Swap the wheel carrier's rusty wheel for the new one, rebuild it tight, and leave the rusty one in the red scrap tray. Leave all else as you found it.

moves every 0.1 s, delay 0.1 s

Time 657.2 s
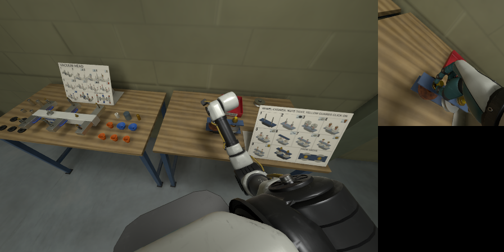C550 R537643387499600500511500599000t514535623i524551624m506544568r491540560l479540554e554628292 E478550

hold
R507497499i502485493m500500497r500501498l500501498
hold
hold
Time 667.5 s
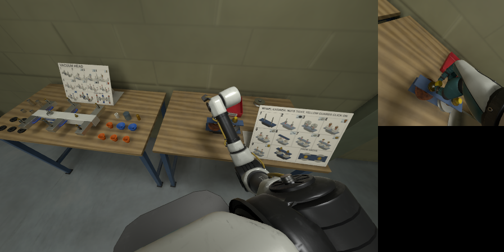C550 R538636387500600500510500599004t516533624i515561626m507544565r490542557l478542552e554626295 E478550

R479495507
R479496508
R477501510i501492497l501499501
R475505511
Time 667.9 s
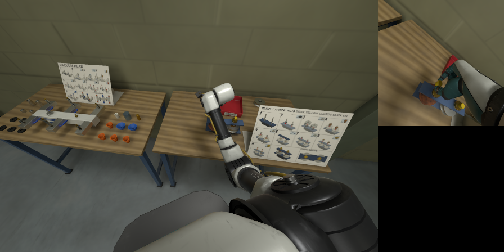C550 R531634389500600500511500599004t516533624i515561626m507544565r490542557l478542552e544626298 E478550

R473506511
R473506510
R473506510
R473507511
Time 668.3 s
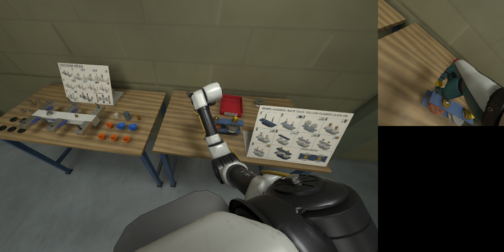C550 R521637394500600500511500599004t516533624i516560625m507544565r490542558l479541553e531625301 E478550

R475513511
R478519510
R479524509t499507498i501493498
R478524509
